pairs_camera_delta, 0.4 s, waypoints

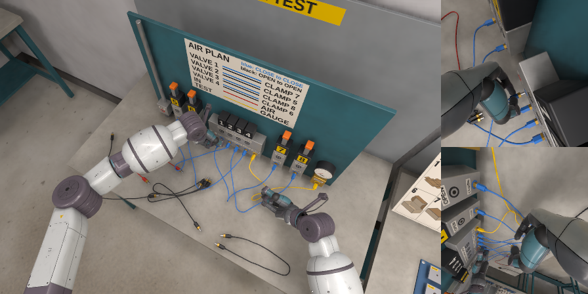R 154 166 1056, -75 -56 36, 6 48 87, 8, tips 24 38 133, 26 79 136, 9 54 93. L -9 -6 1227, 71 41 57, 62 1 -78, 0, tips 25 -44 133, 27 -70 136, 9 -56 78. Base. Camera 1949, -3 -47 -88

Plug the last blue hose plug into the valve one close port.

R: position x=+0 y=+0 z=-1 grip=+1 thumb thumb_x=+0 thumb_y=-1 thumb_z=+0 index index_x=+0 index_y=+0 index_z=+0 middle middle_x=+0 middle_y=+0 middle_z=-1 | L: position x=+2 y=-5 z=+1 rotation rx=+0.1 ry=+0.0 rz=+0.0 thumb thumb_x=+1 thumb_y=-5 thumb_z=-2 index index_x=+1 index_y=+5 index_z=-3 middle middle_x=+0 middle_y=+0 middle_z=+0 | base forward=+0 left=+0 turn_left=+0.0
